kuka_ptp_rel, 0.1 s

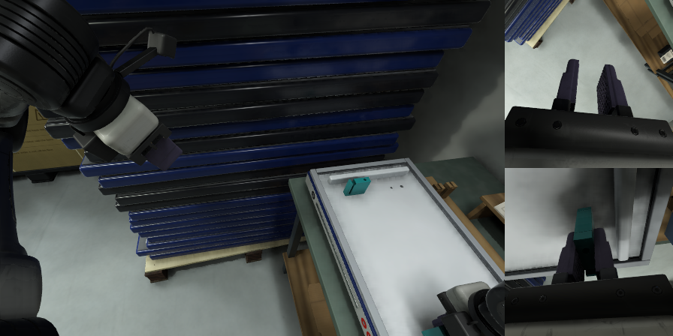R joints 74 36 -74 106 79 -99 105, 503 -148 129, 0 -1 -100, -61 -79 0, 15. L joints 108 76 -59 140 111 -108 67, 306 320 386, 39 0 -92, 0 -100 0, 25. Torso joints 305. Base. Head 44 48. Camera 217 54 624, 48 46 -74, 69 -72 0

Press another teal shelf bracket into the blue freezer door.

R: PTP_REL {A1 -0.10, A2 -0.02, A3 -0.06, A4 0.10, A5 -0.11, A6 0.06, A7 0.11}
R: GRIP(0.5)
